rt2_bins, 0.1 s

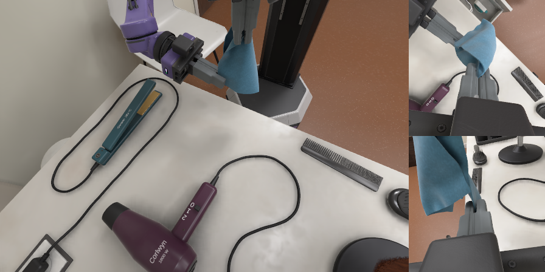R 578 20 911, 0 97 -24, 100 0 0, 2. L 572 62 1032, -12 -7 -99, -53 85 0, 5. Camera 830 180 1241, -32 -32 -89, -52 84 -12

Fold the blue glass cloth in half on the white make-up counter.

0 126 125 128 119 128 128 255 125 127 124 124 127 123 255
